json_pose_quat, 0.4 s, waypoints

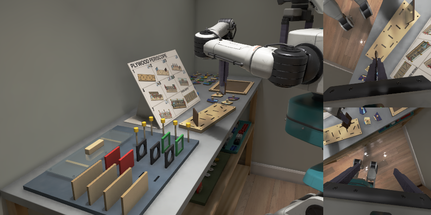R 336 -163 295, 0 0 -100, 0 -100 0, 128. L 534 43 136, 0 0 -100, 36 93 0, 5. Base. Camera -464 907 483, 83 -45 -34, -48 -88 -2
{"right": {"position": [0.336, -0.163, 0.295], "rotation": [0.001, -1.000, 0.000, 0.000], "gripper": 0.128}, "left": {"position": [0.534, 0.043, 0.136], "rotation": [0.001, -0.185, -0.983, 0.000], "gripper": 0.005}, "base": [0.000, 0.000, 0.000]}

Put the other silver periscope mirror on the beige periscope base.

{"left": {"position": [0.534, 0.044, 0.118], "rotation": [-0.002, -0.184, -0.983, -0.001], "gripper": 0.000}}
